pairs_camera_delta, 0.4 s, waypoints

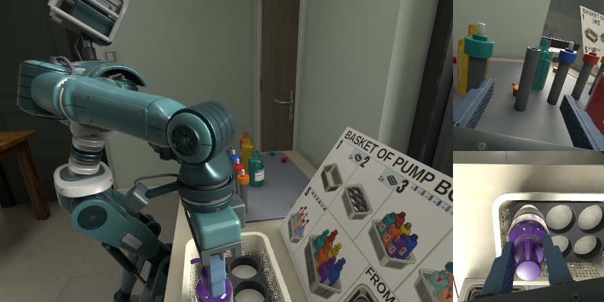R -19 174 360, 4 94 34, -32 -31 89, 31. L -55 23 966, 91 11 -41, -42 33 -85, 80. Base. Camera 1241, -4 -94 -34

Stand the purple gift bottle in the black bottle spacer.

R: position x=+0 y=+11 z=+4 rotation rx=+0.0 ry=+0.0 rz=+0.0 grip=-31 | L: position x=+0 y=-1 z=+0 rotation rx=-0.1 ry=+0.0 rz=-0.1
